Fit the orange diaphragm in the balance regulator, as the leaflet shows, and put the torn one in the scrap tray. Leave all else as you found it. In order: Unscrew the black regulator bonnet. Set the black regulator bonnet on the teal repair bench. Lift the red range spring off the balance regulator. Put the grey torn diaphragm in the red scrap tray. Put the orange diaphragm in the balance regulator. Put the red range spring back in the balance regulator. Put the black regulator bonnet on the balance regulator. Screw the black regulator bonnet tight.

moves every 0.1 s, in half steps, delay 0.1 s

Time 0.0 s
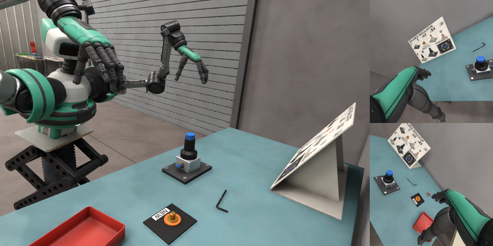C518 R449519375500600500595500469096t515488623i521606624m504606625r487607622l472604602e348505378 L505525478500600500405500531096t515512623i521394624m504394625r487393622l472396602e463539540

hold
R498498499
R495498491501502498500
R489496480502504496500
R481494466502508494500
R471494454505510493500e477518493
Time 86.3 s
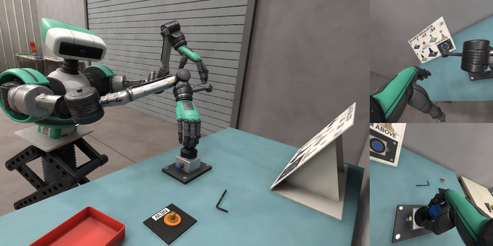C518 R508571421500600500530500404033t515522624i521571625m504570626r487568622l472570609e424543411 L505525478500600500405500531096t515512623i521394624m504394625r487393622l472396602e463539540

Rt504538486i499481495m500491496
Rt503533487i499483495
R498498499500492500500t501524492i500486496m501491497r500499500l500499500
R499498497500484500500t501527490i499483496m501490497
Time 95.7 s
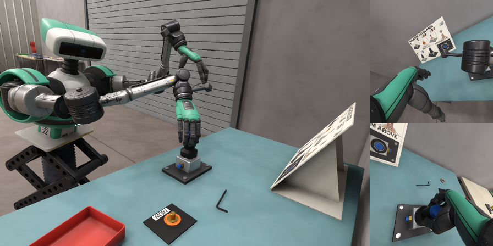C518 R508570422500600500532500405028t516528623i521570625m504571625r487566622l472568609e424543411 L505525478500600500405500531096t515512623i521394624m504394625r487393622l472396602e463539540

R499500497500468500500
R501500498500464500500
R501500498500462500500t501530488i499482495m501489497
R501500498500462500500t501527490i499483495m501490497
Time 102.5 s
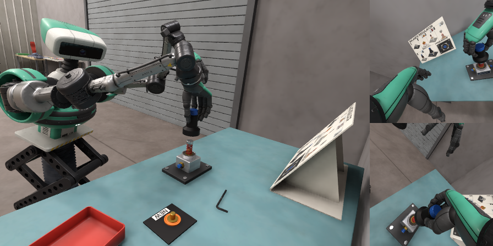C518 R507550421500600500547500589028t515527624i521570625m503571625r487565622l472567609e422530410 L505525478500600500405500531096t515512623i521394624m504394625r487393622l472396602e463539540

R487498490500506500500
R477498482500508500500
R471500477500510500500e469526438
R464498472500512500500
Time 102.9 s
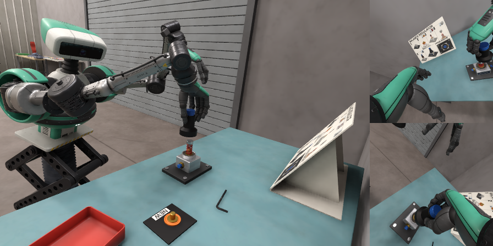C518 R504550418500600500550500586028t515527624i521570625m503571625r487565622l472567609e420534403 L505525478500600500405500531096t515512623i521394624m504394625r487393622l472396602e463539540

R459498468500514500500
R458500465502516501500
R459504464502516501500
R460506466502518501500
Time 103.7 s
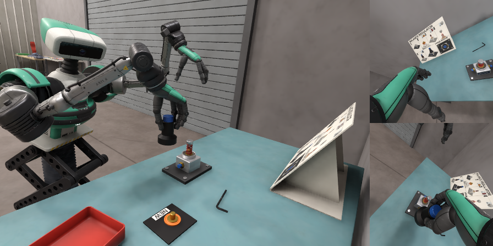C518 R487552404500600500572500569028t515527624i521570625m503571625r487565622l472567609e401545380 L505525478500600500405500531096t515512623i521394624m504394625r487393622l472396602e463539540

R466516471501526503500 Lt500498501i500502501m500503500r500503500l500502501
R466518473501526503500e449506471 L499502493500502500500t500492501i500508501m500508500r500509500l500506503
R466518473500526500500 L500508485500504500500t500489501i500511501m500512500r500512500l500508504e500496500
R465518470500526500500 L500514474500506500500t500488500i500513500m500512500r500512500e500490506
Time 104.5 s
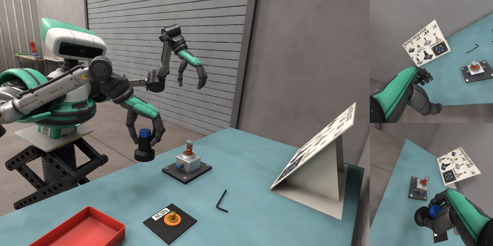C518 R472560391500600500594500535028t515527624i521570625m503571625r487565622l472567609e378550367 L505530469500600500407500538061t515492624i521416626m504415625r488415622l472408608e463538540

R476528479500526500500 L502528449500512500500t501482498i500507499m500503499r500504500l500509500
R482536486500526500500 L500530448500514500500t500499500i500502500m500503500l500502500
R487538490500524500500t501524492 L502530449498514499500t500492499i500507499l500502500
R492546494501522503500 L501530451498512499500t499506501i500500501
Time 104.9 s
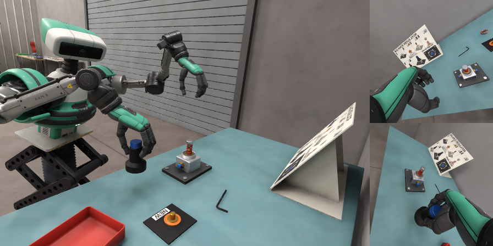C518 R467568387500600500599500516028t515527624i521570625m503571625r487565622l472567609e368551365 L506537458500600500412499547044t516481624i521422625m504420625r488420622l473417609e462540534

R496550498500522500500 L502530449500512500500i500499500m500501500e496500479
R498546499500520500500 L502530449500512500500e496492483
R498538499500516500500 L502528449499512497500e496498479
R499528502500512500500 L502528449499514497500
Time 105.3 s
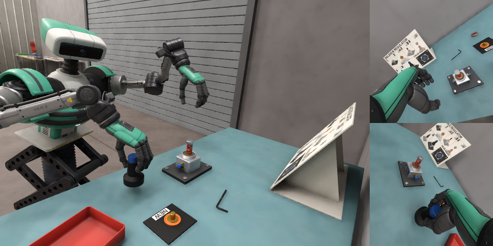C518 R467578387500600500600500501028t515527624i521570625m503571625r487565622l472567609e364552365 L506544446499600500416499555048t515484625i521422625m504421625r488421622l473419609e462540529

R499520502500510500500 L500530448498514499500
L500530448500512500500
L502530449500512500500
L502530449498512499500
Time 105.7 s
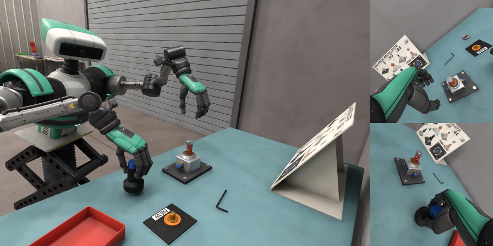C518 R467582387500600500600500495028t515527624i521570625m503571625r487565622l472567609e363553365 L507551435500600501422499563048t515485625i521422625m504421625r488421622l473419609e460541521

L501530451498512499500
L500526457498512499500
L502522464498510499500e489492478
L502516473500506500500e489488485
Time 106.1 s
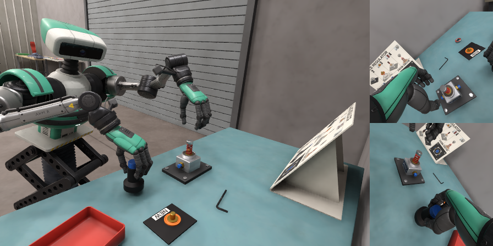C518 R467582387500600500600500495028t515527624i521570625m503571625r487565622l472567609e363553365 L507557425500600500429500570048t515485625i521422625m504421625r488421622l473419609e457542513

L499508482501504498500e493490486
L499504491e497494497
L499498497498500499500e500498500
L500500500
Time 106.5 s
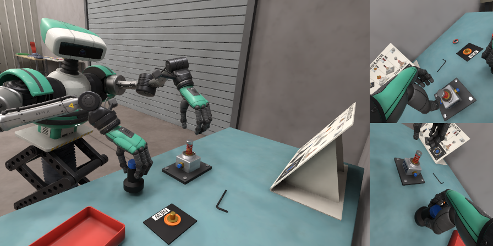C518 R467581387500600500600500495028t515527624i521570625m503571625r487565622l472567609e363553365 L508559421500600501430500572048t515485625i521422625m504421625r488421622l473419609e455539510

hold
hold
R500500500
R500502500 L499498502
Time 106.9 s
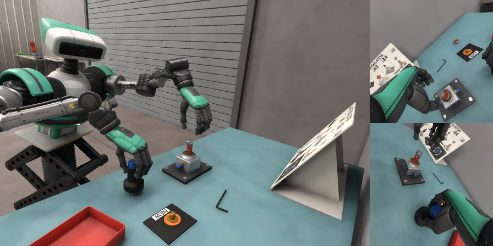C518 R467582387500600500600500495028t515527624i521570625m503571625r487565622l472567609e363553365 L507559421500600500430500572048t515485625i521422625m504421625r488421622l473419609e455540510

hold
R498502499
R498504499
R499506502
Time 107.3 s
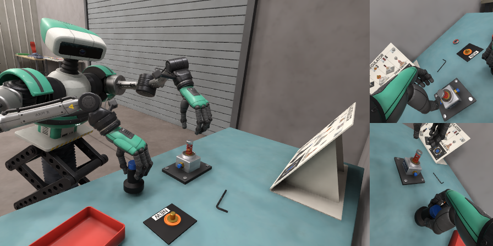C518 R467582387500600500600500495028t515527624i521570625m503571625r487565622l472567609e363553365 L507559421500600500430500572048t515485625i521422625m504421625r488421622l473419609e455540510

R499504502
R500504500
R500504500
R500506500
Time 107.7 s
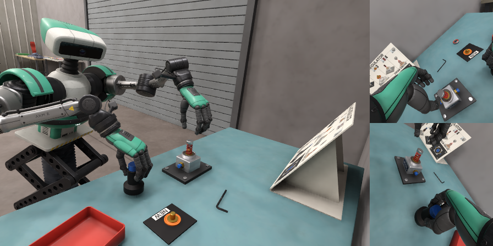C518 R467584387500600500600500495028t515527624i521570625m503571625r487565622l472567609e363553365 L507559421500600500430500572048t515485625i521422625m504421625r488421622l473419609e455540510

R500506500
R500504500
R498504499
R497506501
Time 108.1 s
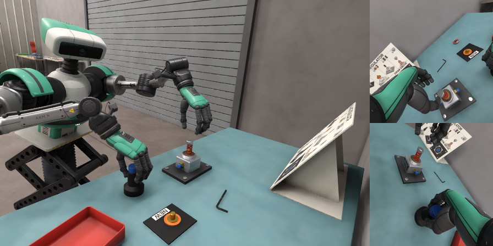C518 R467585387500600500600500495028t515527624i521570625m503571625r487565622l472567609e362554365 L507559421500600500430500572048t515485625i521422625m504421625r488421622l473419609e455540510

R499504502
R500504500
R500498500
hold
hold
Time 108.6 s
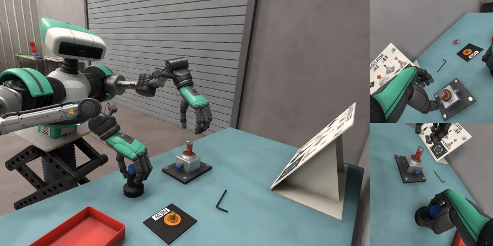C518 R467585387500600500600500495028t515527624i521570625m503571625r487565622l472567609e362554365 L507559421500600500430500572048t515485625i521422625m504421625r488421622l473419609e455540510

hold
hold
hold
R499500502t501512497i500492498m501495498
Rt500501500i500499500m500499500
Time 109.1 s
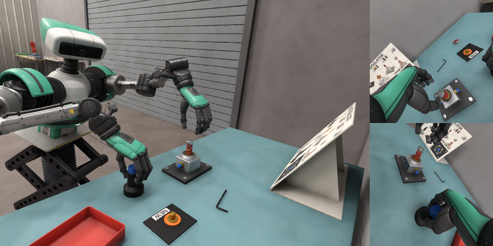C518 R467585387500600500600500495028t515527624i521570625m503571625r487565622l472567609e362554365 L507559421500600500430500572048t515485625i521422625m504421625r488421622l473419609e455540510

Rt500499500i500501500m500501500r500501500l500501500
Rt500499500i500502500m500502500r500502500l500502500
R500500500t500499500i500502500m500502500r500503500l500503500
Rt500498500i500503500m500503500r500504500l500504500
Rt500489500i500508500m500507500r500511500l500512500
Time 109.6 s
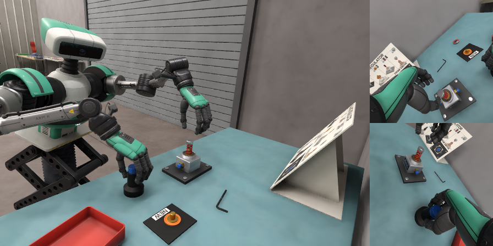C518 R467586387500600500600500495034t514525624i521573626m503574626r487567622l472570609e362554365 L507559421500600500430500572048t515485625i521422625m504421625r488421622l473419609e455540510

Rt500490500i500506500m501505500r500511500
Rt501493500i500503500m501502500
hold
hold
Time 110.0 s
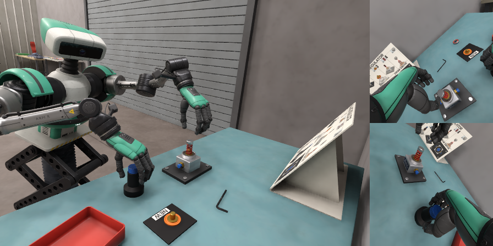C518 R467586387500600500600500495049t515515624i521579626m504579626r487579622l472581610e362554365 L507559421500600500430500572048t515485625i521422625m504421625r488421622l473419609e455540510

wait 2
R500496500 L500502500t500497500i500503500m500503500r500503500l500502500
R500490500 L498506499t500495500i500505500m500505500r500505500l500504500
R500486500 L498512499t500499500i500501500m500502500r500505500l500505500e503498508
R500482500 L498514499t501490498i500504499m500502499e504496510
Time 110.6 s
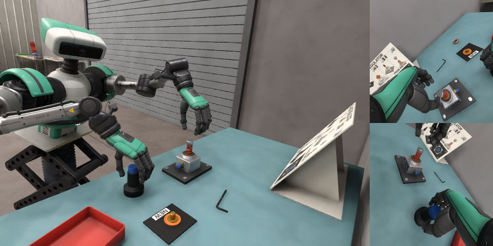C518 R467585387500600500600500495049t515515624i521579626m504579626r487579622l472581610e362554365 L507560421500600500430500572043t515483625i521424625m504424625r488423622l473421609e455540510

R499478502 L499516502t500498500i500501500m500502500l500501500
R499476502 L497522501t501490499i500505500m500503500
R500474500 L498524499t501482496i500510499m500506499
R500474500 L499524497t500503500i500499500m500500501
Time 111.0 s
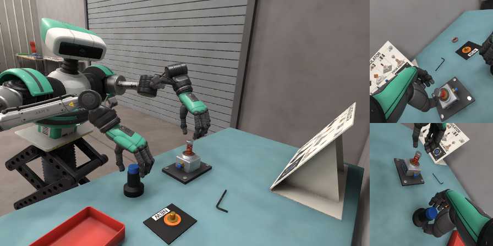C518 R467580387500600500600500495049t515515624i521579626m504579626r487579622l472581610e363553365 L507564421500600500430500572032t515474624i521428625m504427625r488426622l473424609e456541512

R500474500 L500526500m500498500
R500472500 L499526502i500494501m500497501
R499472502 L500524500
R499474502 L500524500
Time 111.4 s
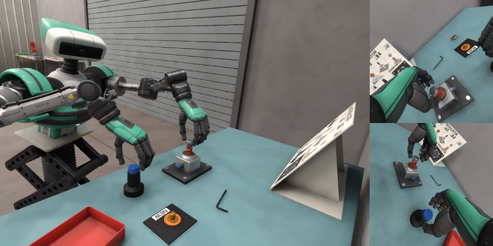C518 R467574387500600500600500495049t515515624i521579626m504579626r487579622l472581610e365552365 L507570421500600500430500572037t515479624i521427625m504427625r488426622l473424609e457544513

R498478499 L500520500
R498482499 L500516500
R500486500 L498512499
R500488500 L497508501
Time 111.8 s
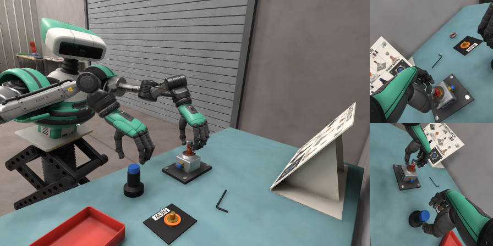C518 R467570387500600500600500495049t515515624i521579626m504579626r487579622l472581610e366551365 L507574421500600500430500572038t515479624i521427625m504426626r488426622l473424609e457547514

L499504502
hold
hold
L500498500
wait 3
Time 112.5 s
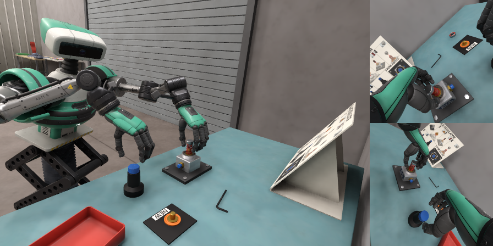C518 R467569387500600500600500495049t515515624i521579626m504579626r487579622l472581610e367551365 L507575421500600500430500572038t515479624i521427625m504427626r488426622l473424609e457548514

L498498499
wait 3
Lt500495500i500505500m500505500r500505500l500504500
hold
Li500505500m500506500r500505500l500504500
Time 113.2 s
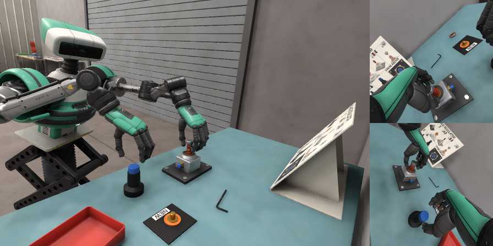C518 R467569387500600500600500495049t515515624i521579626m504579626r487579622l472581610e367551365 L507575421500600500430500572036t515479624i521428625m504427626r488427622l473424609e457548514

Lt500497500i500505500m500506500r500505500l500505500
Lt500497500i500505500m500506500r500505500l500505500
Lt500497500i500505500m500506500r500505500l500505500
Lt500497500i500505500m500506500r500505500l500505500
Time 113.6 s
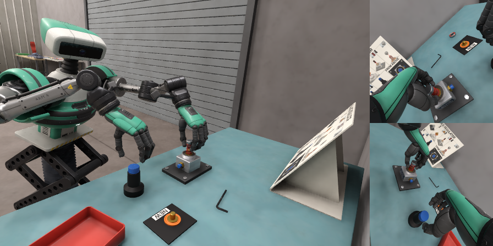C518 R467569387500600500600500495049t515515624i521579626m504579626r487579622l472581610e367551365 L507575421500600500430500572024t515474624i521435625m504435626r488434622l473431609e457548514

Lt500497500i500505500m500506500r500505500l500505500
L499498502t500496500i500505500m500500499r500505500l500505500
Lt499500500i500501500m500502499r500506500l500506500
R499498502 Lt500495499i500502499m500503499r500505500l500507500
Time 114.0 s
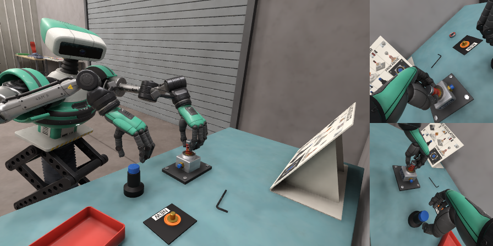C518 R467569387500600500600500495049t515515624i521579626m504579626r487579622l472581610e367551365 L507575421500600500430500572017t515472624i521439626m504440626r488440622l472437609e457548514

Lt500493498i500504498m500504499r500504500
hold
Li500504499m500505499r500502500l500502500
hold
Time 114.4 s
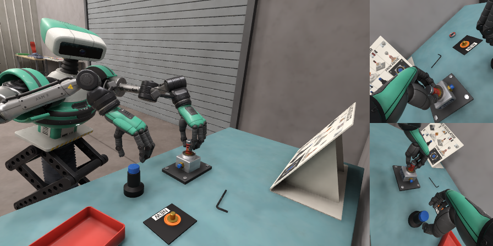C518 R467569387500600500600500495049t515515624i521579626m504579626r487579622l472581610e367551365 L507575421500600500430500572016t515470624i521440625m504440626r488446622l472444609e457548514

hold
Li499504499
hold
hold
L500498500
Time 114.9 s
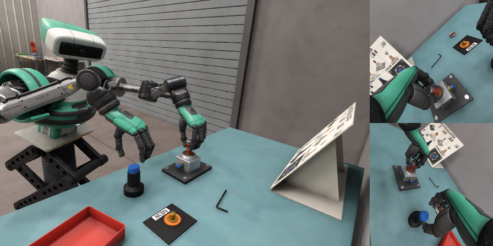C518 R467569387500600500600500495049t515515624i521579626m504579626r487579622l472581610e367551365 L507575421500600500430500572015t515470624i521440626m504440626r488447622l472445609e457548514

L501496498
L501492498
L500490500
L500488500
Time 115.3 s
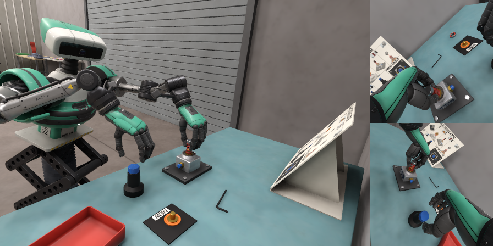C518 R467569387500600500600500495049t515515624i521579626m504579626r487579622l472581610e367551365 L507574421500600500430500572015t515471624i521440625m504441626r488447622l472445609e457547514

L500486500
L499484502
L499486502t500492498i500504499m501504498
L500486500t500491498
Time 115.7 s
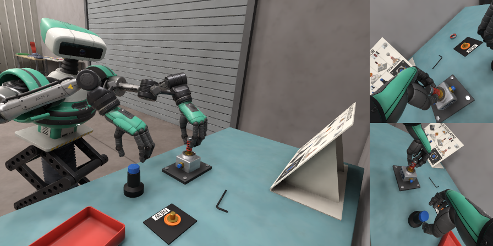C518 R467569387500600500600500495049t515515624i521579626m504579626r487579622l472581610e367551365 L507572421500600500430500572015t515471624i521440625m504441626r488447622l472445609e457546513

L500484500t500490497i500505498m501505497
L500484500
L498484499
L497486501t500490498m500505498
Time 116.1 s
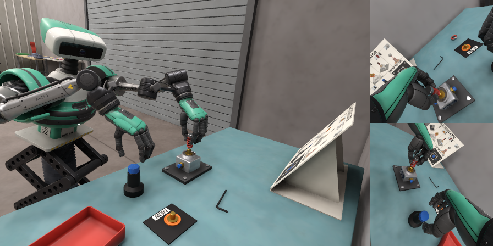C518 R467569387500600500600500495049t515515624i521579626m504579626r487579622l472581610e367551365 L507569421500600500430500572015t515470624i521441625m504440626r488447622l472445609e457544512

L499488502
L499492502
L500494500
L500496500
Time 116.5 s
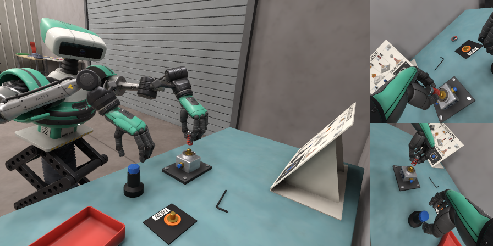C518 R467569387500600500600500495049t515515624i521579626m504579626r487579622l472581610e367551365 L507566421500600500430500572015t515470624i521441625m504440626r488447622l472445609e456543512

hold
hold
L501498507
L504498512
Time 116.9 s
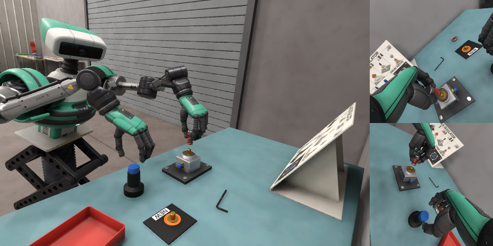C518 R467569387500600500600500495049t515515624i521579626m504579626r487579622l472581610e367551365 L507566421500600500430500572015t515470624i521441625m504440626r488447622l472445609e456543512

L507496520
L508496527
L509496536
L511496541e514500538
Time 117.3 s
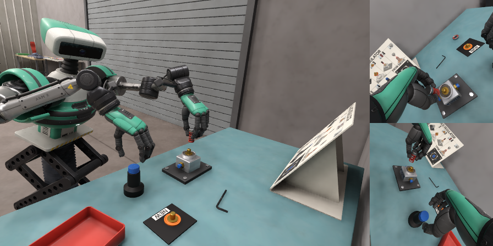C518 R467569387500600500600500495049t515515624i521579626m504579626r487579622l472581610e367551365 L509566426500600500430500572015t515470624i521441625m504440626r488447622l472445609e458544516

L513494542
L513494542
L513496542
R502500501t500503500i500497500m500497500r500497500l500499500 L515494543
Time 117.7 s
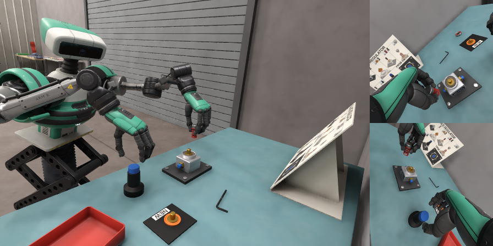C518 R467569387500600500600500495049t515515624i521579626m504579626r487579622l472581610e367551365 L512565435500600500430500572015t515470624i521441625m504440626r488447622l472445609e461544524

R507500505t500509500i500491500m500491500r500491500l500493500 L513494542
R511500511t500512500i500487500m500488500r500488500l500489500 L513494542
R519500517t500511500i500492500m500493500r500493500l500489500 L513496542
R526500521t500508499i500495499m500497499r500494500 L513496542
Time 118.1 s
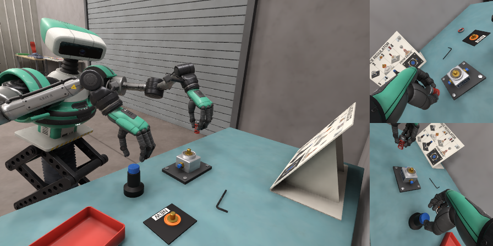C518 R469569388500600500600500495029t515524624i521568626m504569626r487569622l472572610e368551365 L515564444500600500430500572015t515470624i521441625m504440626r488447622l472445609e462546531

R533500531t500499500i500498500m500497500r500497500l500499500 L513496542
R538500535t500499500i500499500m500499500l500499500 L513494542
R539500536t501512497i500492498m500496499 L513494542
R539500536t500501500i500499500m500499500 L513494542
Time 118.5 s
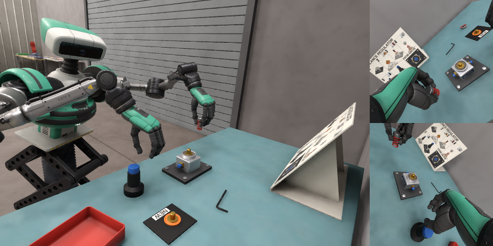C518 R476569395500600500600500495024t515527624i521565625m504566625r487565622l472568610e377553367 L518563453500600500430500572015t515470624i521441625m504440626r488447622l472445609e463547538

R540502538t500505499i500497499m500497499 L512496544e502498533
R540502538t499495502i500504501m500500501e544496518 L512496544e499496534
R541500536 L513494542
R540496534 L513494542
